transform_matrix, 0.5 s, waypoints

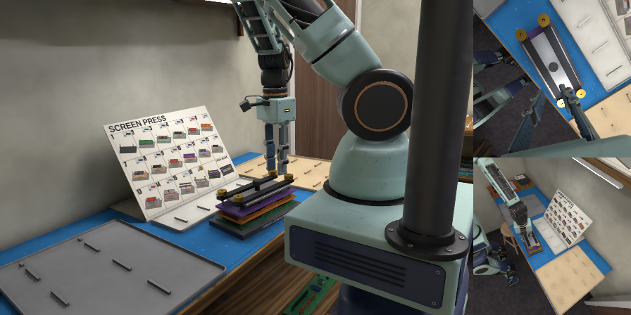R 336 -197 147, 1 0 -100, 93 -37 1, 37. Base. Camera -140 562 430, 60 -75 -28, -79 -62 -5
matrix: 0.374 0.927 0.006 0.336 0.927 -0.374 -0.002 -0.197 0.001 0.006 -1.000 0.147; gripper: 0.037
base: 0.000 0.000 0.000

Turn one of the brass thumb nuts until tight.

matrix: -0.702 0.712 -0.002 0.345 0.712 0.702 -0.002 -0.138 -0.001 -0.003 -1.000 0.147
